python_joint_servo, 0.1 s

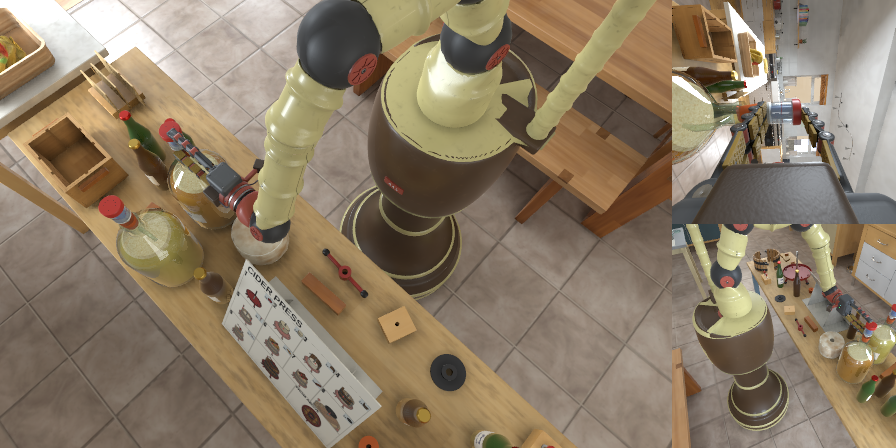R joints 10 25 59 77 -100 86 71, 526 -368 370, 1 -100 0, 0 0 100, 55. Torso joints 375. Base. Camera 669 226 1191, -27 -25 -93, -68 74 0
arm.servo_j([0.182, 0.439, 1.022, 1.347, -1.751, 1.505, 1.247])
arm.gripper.move(0.055)
torso.move(0.375)
base.move(0.000, 0.000, 0.000)

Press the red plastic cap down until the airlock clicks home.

arm.servo_j([0.182, 0.416, 1.017, 1.362, -1.749, 1.504, 1.235])
arm.gripper.move(0.052)
